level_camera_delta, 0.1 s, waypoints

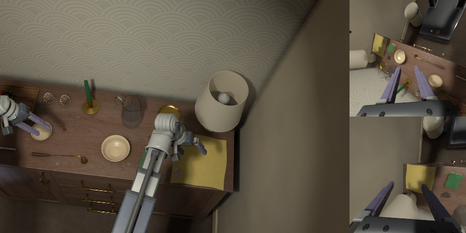R 203 1262 488, 48 88 -4, -87 48 15, 77. L -338 1257 548, 52 86 -4, -81 48 -33, 37. Camera 1599, 10 89 44, 99 -11 0

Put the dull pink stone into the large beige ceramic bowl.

R453480512499502483500 L496476427489488482495
